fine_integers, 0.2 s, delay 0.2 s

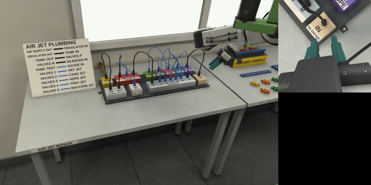R 573 -450 124, 54 14 -83, 27 -96 1, 30. Base. Camera 419 825 755, 37 -73 -57, -88 -47 2
57332,-44957,12362,-29093,-3966,-8908,2980,0,0,0

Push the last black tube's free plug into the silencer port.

53203,-46286,19555,-29639,-4118,-7198,8330,-3,5,5
